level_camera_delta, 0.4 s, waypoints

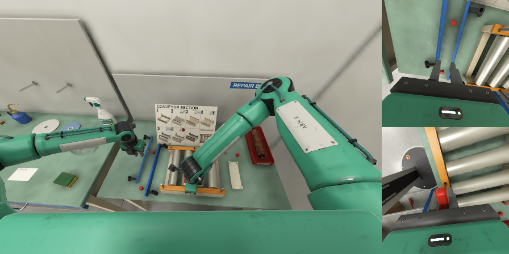R 7 663 189, 0 100 0, 15 0 99, 15. L -290 644 349, 1 100 1, 100 -1 -6, 24. Base. Camera 1676, 0 76 65, 100 0 0

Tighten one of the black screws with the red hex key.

R500501500500604500485 L500500500 B500500500
